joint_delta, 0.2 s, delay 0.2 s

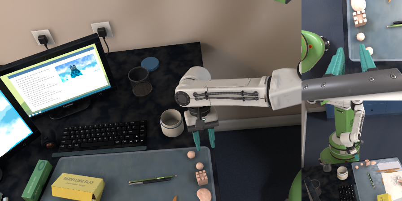R joints -117 87 106 92 -68 -85 58, 417 504 83, -30 22 -93, 60 80 0, 35. Torso joints 380. Camera 30 923 993, 55 -36 -75, -69 -71 -16

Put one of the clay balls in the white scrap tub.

R508491503464509512527500
